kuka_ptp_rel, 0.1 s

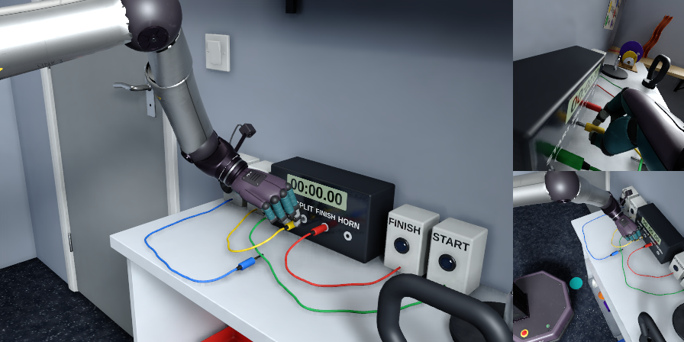R joints 20 80 40 80 58 -76 -16, 679 -92 53, 45 -19 -87, 12 -95 28, 2, tips 14 34 124, 16 57 126, 7 45 63, -10 43 56, -22 41 52. Torso joints 768. Camera 73 -801 469, 56 76 -32, 81 -59 0

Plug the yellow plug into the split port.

PTP_REL {A1 -0.05, A2 0.03, A3 0.00, A4 -0.13, A5 0.03, A6 0.03, A7 -0.07}
GRIP(0.0)
SET_thumb({thumb_x 0.6, thumb_y 1.6, thumb_z -0.6})
SET_index({index_x 0.2, index_y -1.7, index_z -1.0})
